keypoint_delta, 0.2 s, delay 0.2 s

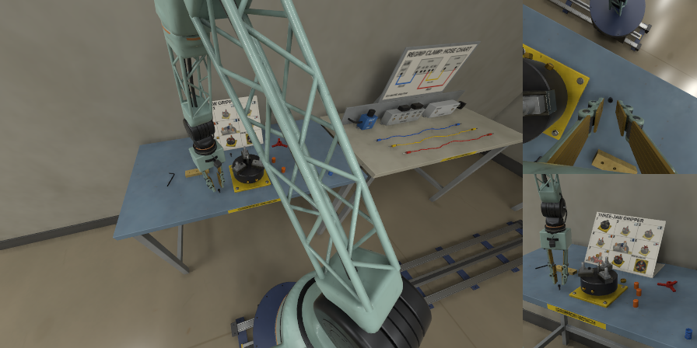R -224 690 546, 0 100 0, -82 0 -58, 32. Camera 745, 0 74 67, 100 0 0

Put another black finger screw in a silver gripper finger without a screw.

R500511499504500503496500497
